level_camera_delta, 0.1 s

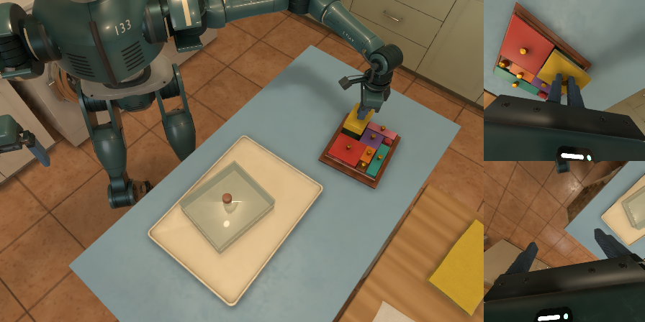R -445 608 355, 0 100 0, 97 0 25, 110. L 358 835 672, 0 100 0, 16 0 99, 12. Base. Camera 1737, 0 86 52, 100 -1 0

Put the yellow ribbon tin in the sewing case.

R500500500 L500502500500500500489 B500500500
